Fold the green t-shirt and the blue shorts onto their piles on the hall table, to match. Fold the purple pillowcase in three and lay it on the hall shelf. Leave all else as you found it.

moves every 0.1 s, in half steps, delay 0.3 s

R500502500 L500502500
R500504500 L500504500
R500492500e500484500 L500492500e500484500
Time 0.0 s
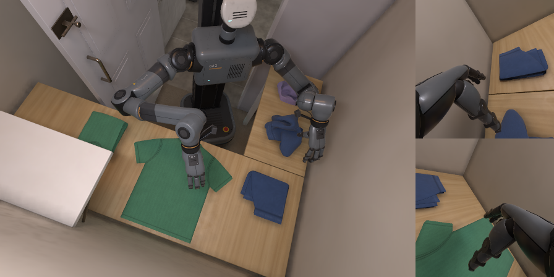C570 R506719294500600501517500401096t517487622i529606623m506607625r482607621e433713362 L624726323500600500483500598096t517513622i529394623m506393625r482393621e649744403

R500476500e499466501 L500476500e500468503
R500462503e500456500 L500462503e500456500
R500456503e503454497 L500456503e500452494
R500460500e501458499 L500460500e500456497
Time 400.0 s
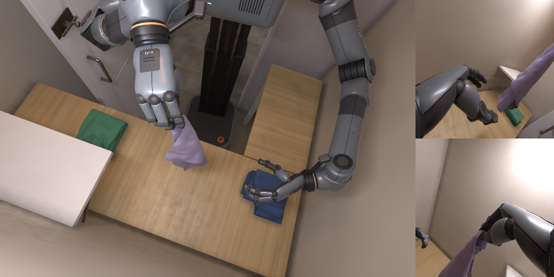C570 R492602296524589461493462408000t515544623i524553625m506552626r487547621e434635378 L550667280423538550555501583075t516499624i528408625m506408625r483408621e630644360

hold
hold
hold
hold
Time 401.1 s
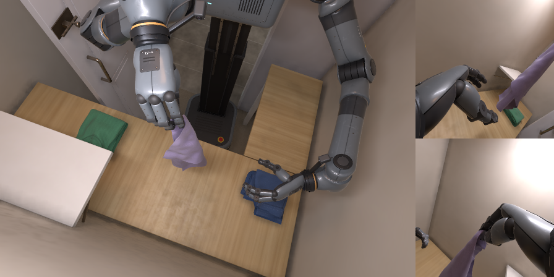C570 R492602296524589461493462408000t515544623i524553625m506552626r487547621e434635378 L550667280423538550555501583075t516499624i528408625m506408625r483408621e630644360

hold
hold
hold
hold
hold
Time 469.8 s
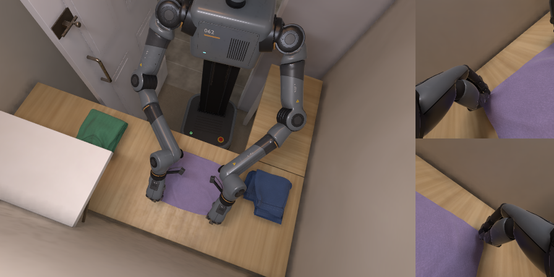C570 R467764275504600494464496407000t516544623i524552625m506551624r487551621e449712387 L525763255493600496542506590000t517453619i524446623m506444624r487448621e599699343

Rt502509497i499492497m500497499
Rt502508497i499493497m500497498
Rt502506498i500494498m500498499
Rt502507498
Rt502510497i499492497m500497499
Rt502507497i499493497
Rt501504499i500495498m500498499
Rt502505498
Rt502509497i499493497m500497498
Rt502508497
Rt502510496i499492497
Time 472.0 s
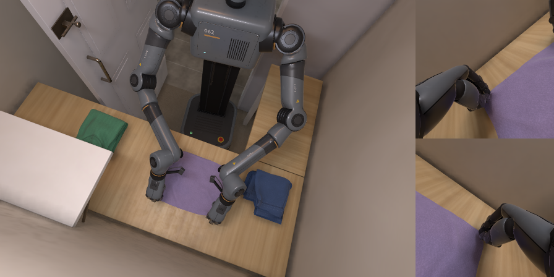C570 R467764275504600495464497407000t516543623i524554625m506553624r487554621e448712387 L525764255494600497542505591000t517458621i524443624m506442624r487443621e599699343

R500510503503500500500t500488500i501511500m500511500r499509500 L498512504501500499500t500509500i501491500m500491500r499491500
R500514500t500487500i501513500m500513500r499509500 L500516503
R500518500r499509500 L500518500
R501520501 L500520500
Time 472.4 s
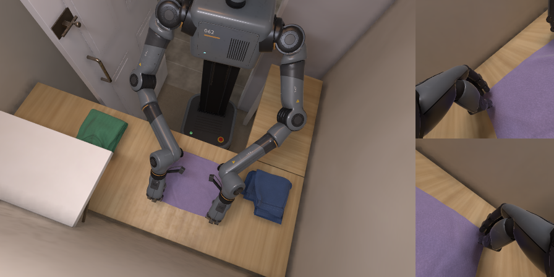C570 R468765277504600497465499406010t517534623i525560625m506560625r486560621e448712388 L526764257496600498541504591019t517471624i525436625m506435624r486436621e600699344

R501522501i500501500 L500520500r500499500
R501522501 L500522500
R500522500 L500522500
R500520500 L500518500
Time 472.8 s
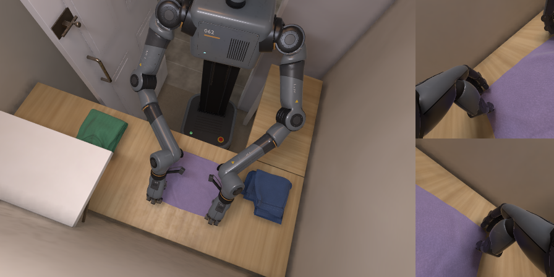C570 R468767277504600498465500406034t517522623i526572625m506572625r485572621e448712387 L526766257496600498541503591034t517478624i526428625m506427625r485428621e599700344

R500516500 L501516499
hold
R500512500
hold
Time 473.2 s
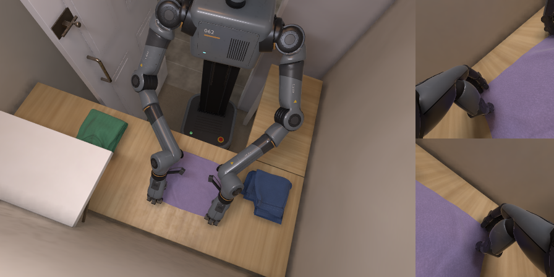C570 R468770277504600498465500406035t517521623i526573625m506573624r485573621e449712387 L526769257496600498541503591035t517479624i526428625m506427625r485427621e597701344

Lt500500499
hold
R500514500 L501516501
L501516501t499500500
R500516500 L501518501
R500516500t500502500i500498500m500498500r500498500 L501520501t500499501i500501500m500502500r500502500
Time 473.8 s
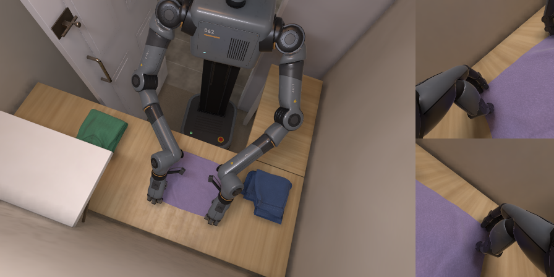C570 R468770277504600498465499406035t517521623i526573625m506573624r485573621e449712387 L526769257496600498541503591035t517479623i526428625m506427625r485427621e597701344

Rt501505500i500497500m500499500r501494500 L503520503t500497500i500503499r501506500
R500516503t501511498i499494498m500497499 L503520503t501490499i499507499m500504499r501506500
R500516503t502519496i499490498m500495499r500495500 L503520503t502482495i499511497m500506498r500505500
Rt502520494i499489497m500494498 L503520503t502478494i499512497m500507498r500503500
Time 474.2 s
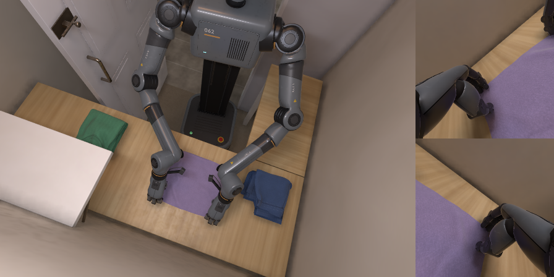C570 R468770277504600498465499406034t517521623i526572625m506572624r485572621e449712387 L526769257496600498541503591034t517478623i526428625m506428625r485427621e597701344

R501514501t501515495i499491498m500494499r500497500 L503518503t502483495i499509498m500506499r500503500
R501512504t501509497i499493498m500495499r500497500 Lt501492498m500504500r500503500
R500510506t500504499i500496499m500496500r500497500 L505514506i500504500m500503501r500504500
R500510506t501505499i500495499m500497500r500497500 L504514507t500496499i500505499m500503500r500504500
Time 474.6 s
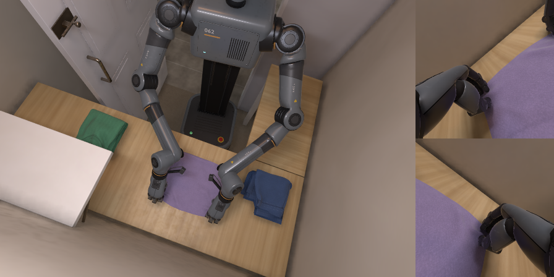C570 R468770277504600498465499406009t518539620i525562623m506567623r486566621e449713388 L526770258496600498541503591008t518462619i525439622m506434622r486434621e598701345

Rm500497500r500497500 Lt500496499m500503500r500504500
R500510503t501506499i500494499m500497501r500497500 L504516504t500496499i500505499m500503500r500504500
Rm500497500r500497500 L504514504
R501512504t501507498i499492498m500496500r500497500 L503516506t500494498i499507498m500503500r500502500
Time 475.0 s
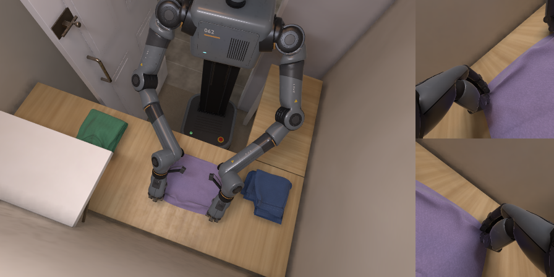C570 R468770279504600498465499406000t518544619i525559622m506562622r486562621e449713389 L526770259496600498541504591000t518457619i525442623m506439622r486439621e599702345

Rt501508497r500497500 L503516506t501492498i499508498m500504500r500502500
R501512504i499491498m500497500 Lt501491497i499509497m500504499
Rt501510496i499490497m500496499r500498500 L504516504t501489496i499510497m500504499r500502500
R500514503t501511496r500498500 Lm500505499
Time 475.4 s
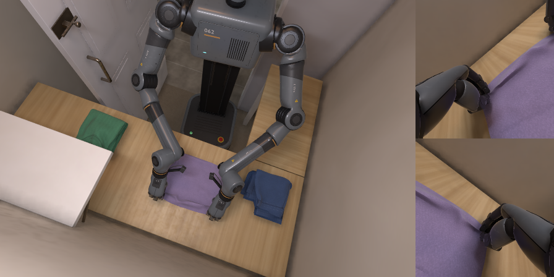C570 R469770279504600498465499406000t518544620i525558623m506559623r486559621e449713389 L526770260496600498541504591000t518457619i525442623m506441623r486442621e600702346

R501514504t501512495i499490496m500496498r500498500 L504516504t501489496
Ri499489496m500496499 L505518506t501488495i499512496r500501500
R503514503 Lm500505498r500502500
R504514504 L504518504
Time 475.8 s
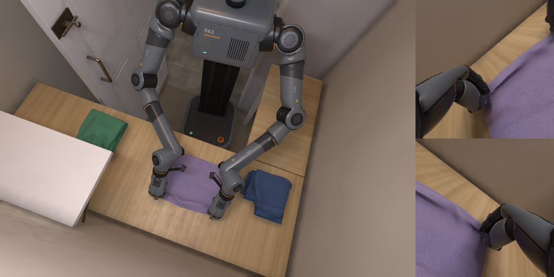C570 R469770280504600498465499406000t518544620i524557624m506558623r487556621e449714390 L527769260496600498541504591000t518457620i525442624m506442623r487445621e600702346

R503514503t502512495r500499500 Lt502487495
Ri499489496m500496498
L503518503i499513495m500505498
hold
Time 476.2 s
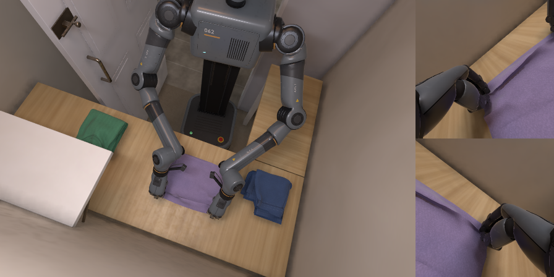C570 R469770281504600498465499406000t517545620i524557624m506557623r487555621e448714391 L527769261496600497541504591000t518457620i524442624m506443623r487446621e601702346

Lr500501500
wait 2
R501510501 L503514503
R503504503500500500500 L503508506
R503496506499500501500 L504498507
R503486509496500501500t502512495m500496499 L505488509499500499500e518490499
R502480511496500501500 L502480511497500500500e521490499
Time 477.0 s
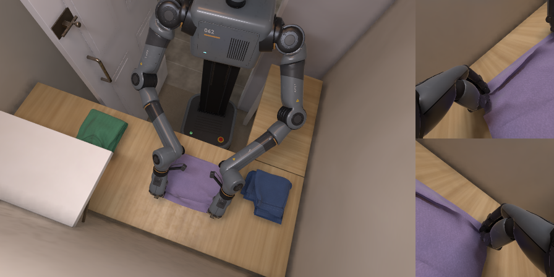C570 R469770281504600498465499406000t517545620i524557624m506557623r487554621e448714391 L527769261496600498541504591000t518457620i525442624m506443624r487448621e602702346

R504478513496500501500i499488496r500499500 L502476511
R505482514496500501500t502513495m500495498 L502480511499500501500
R507484516 L505482511497500503500
R507488519497500503500i499488495r500499500e485498514 L507486516
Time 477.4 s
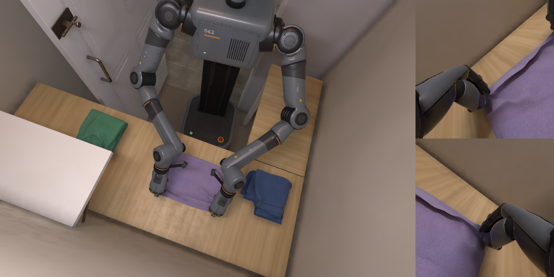C570 R470766283503600495465497406000t517545620i524557624m506557623r487554621e446715393 L528766263496600497541504591000t517457620i524443624m506444623r487448621e605701347

R506490521496500501500t502514494i499487495m500495498 L508488517497500500500
R508490526496500501500r500499500 L508490523496500501500
R509490530494500503500m500494498 L512492527494500503500
R513492532494500503500r500499500 L512494530494500503500
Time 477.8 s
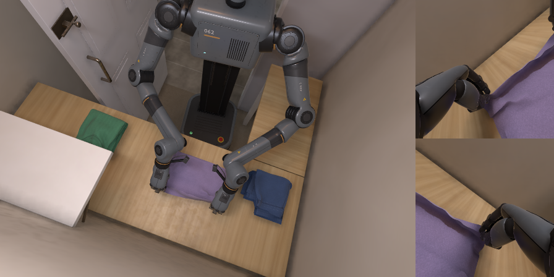C570 R471760286502600492465494407000t517545620i524557625m506556624r487553621e444715397 L529760266495600495541506591000t517457620i524443624m506444623r487448621e610700348

R513494532496500501500 L510494531496500501500
R510496529496500501500i499487495 L508496529497500503500
R509498524496500501500 L508498526497500503500
R508500520 L507500519496500501500
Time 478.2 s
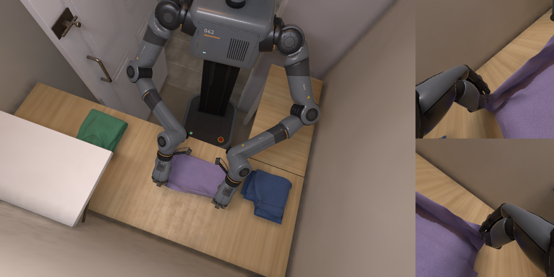C570 R473756292501599488465489407000t517545621i524556625m506556624r487552621e442716402 L531756271494599491540511591000t517457620i524443624m506444623r487448621e617701352

R504502513 L504502510
R503504506 L501506504
hold
L500508500
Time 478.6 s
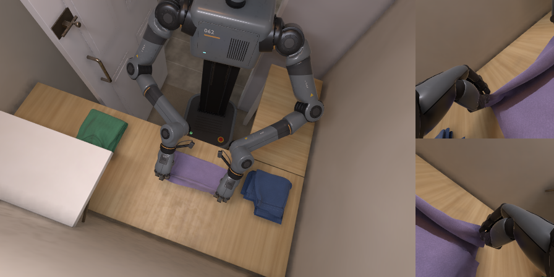C570 R475754298500599485465486407000t517545621i524556625m506556624r487551621e441718407 L533753277492599488540514590000t517457620i524443624m506444623r487448621e621702356

hold
hold
hold
R500508500499500501500
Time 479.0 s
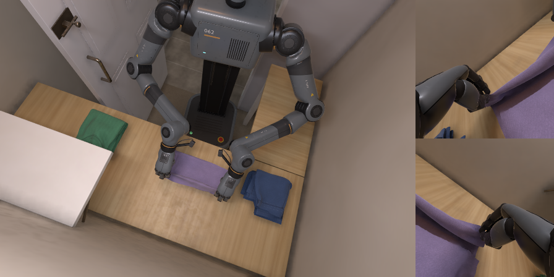C570 R475753298500599485465486407000t517545621i524556625m506556624r487551621e441718408 L533753277492599488540514590000t517457620i524443624m506444623r487448621e622702356

hold
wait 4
R503510506 L501510507
R505512514501500499500 L505510514
R509512524 L508512523e515496508
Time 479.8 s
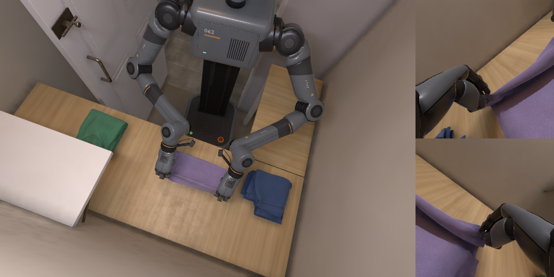C570 R475753298499599485465485407000t517545621i524556625m506556624r487551621e441718408 L533753277492599488540514590000t517457620i524443624m506444623r487448621e622702356

R512514533 L510514531501500499500e518496510
R513518537503500500500 L513516537504500499500
R512518539504500499500 L512518539
R510518537 L512520536504500499500
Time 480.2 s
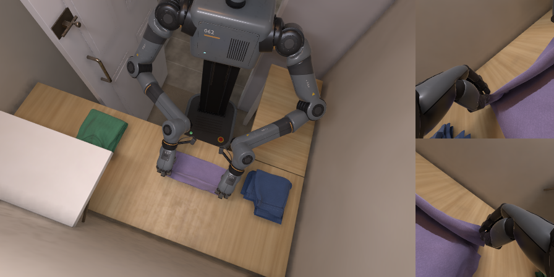C570 R477754302500599485465486407000t517545621i524556625m506556624r487551621e441718410 L535754281492599488540514590000t517457620i524443624m506444623r487448621e624702357

R510518534503500500500e494500522 L510520531
R509520530504500499500 L509520524504500499500
R508522523506500497500 L506522521504500499500
R506526521506500497500 L506526521506500497500
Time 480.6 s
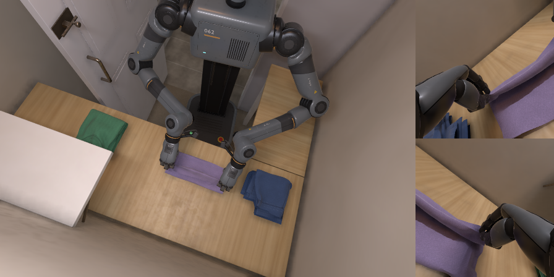C570 R480757311500599487465488407000t517545621i524556625m506556624r487551621e441720416 L537756289493599491540511591000t517457620i524443624m506444623r487448621e628702361

R505528523507500499500 L505528520507500496500
R504526521507500499500 L507528519507500496500
R505526520507500496500t503515494 L507526519506500497500
R507526516507500496500 L507524516506500497500
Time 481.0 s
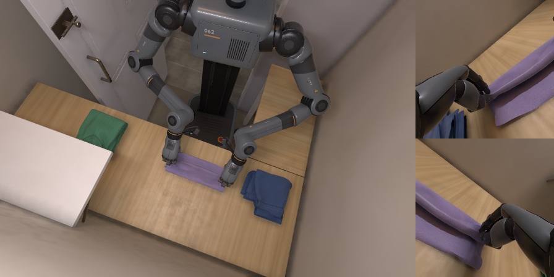C570 R481760316502600491465492407000t517545621i524556625m506556624r487551621e440720419 L539760294494600494540508591000t517457620i524443624m506444623r487448621e630703364

R505522511506500497500i499486494m500494497r500499500 L507524513506500497500
R504520510 L504522507
R503516509503500500500m500493497 L503516506503500500500
R501512504 L500510506
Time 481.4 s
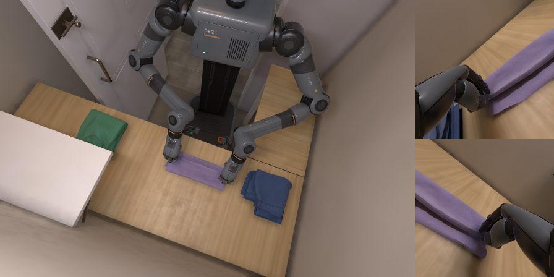C570 R483764321504600497465499406000t517546621i524556625m506556624r487551621e441721422 L541764298497600499540502591000t517457620i524443624m506444623r487448621e630703365

L499508501
hold
L500508500
Lt502488495i499511496
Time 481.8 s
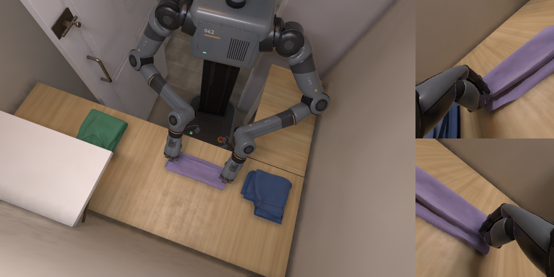C570 R483766322504600498465500406000t517546621i524556625m506556624r487550621e441721422 L541765299497600501540501592000t517457620i524443624m506444623r487448621e630704365

Rt502509496i499489496m500495498r500502500 Lt502491497i499510497m500504499
R501506501t501498500i500497498m500499499r499506500 L501506501t502492497i499509497m500503499
R501504501t500487502i500505500m500506500r499511500 L500504503t501496499i500506498m500501500r500498500
R500504503t500490503i500502500m500503501r499506500 L500502503t501504501i500500499m500498500r499494500
R500502503t500486502i501508501m500508501r499508500 L501502501t500514503i501491501m500490501r499489500
R501500501t500495501i500503500m500503500r500503500 L501500501t500510503i500495501m500495501r499493500
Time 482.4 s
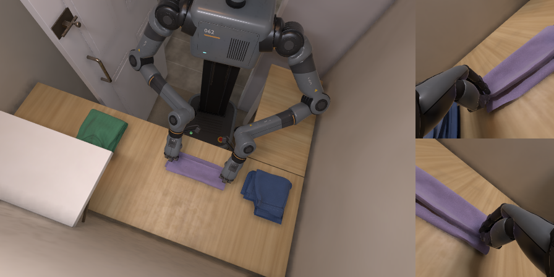C570 R483765322504600498465500406000t517541622i524556624m506557624r487556621e441721422 L541765300497600501540501591000t517457621i524443624m506444624r487447621e631704365

R500496500t500492500i501508500m500507500r499508500 L501496501t500511502i501491501m500493501r499492500
R500490497t500499500i500501500m500501500r500501500 L500490500t500503500i500498500m500499500r500497500
R499486496t500494500i501506500m500505500r499506500 L499486496t500507500i501493500m500494500r499493500
R496484496t500499500i500501500m500501500r500501500 L499484493t500501500i500499500m500499500r500499500
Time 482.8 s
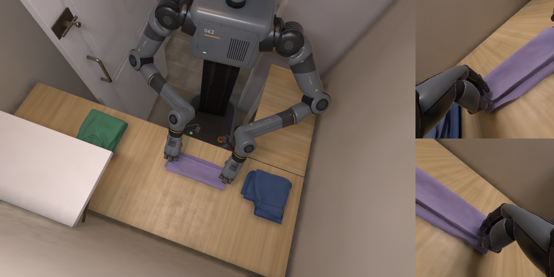C570 R483763322504600498465500406017t517530624i525563625m506564625r486564621e441721422 L541763300497600501540501592016t517469624i525437625m506437625r486437621e631703365

R495488494t500493500i501507500m500507500r499507500 L497488491t500506500i500495500m500494500r500495500
R496494493t500494500m500506500 L497494491t500506500i501495500m500494500r499494500
R496500487r500505500e493496487 L496502490e496492487
R495506480i500502500 L493508484
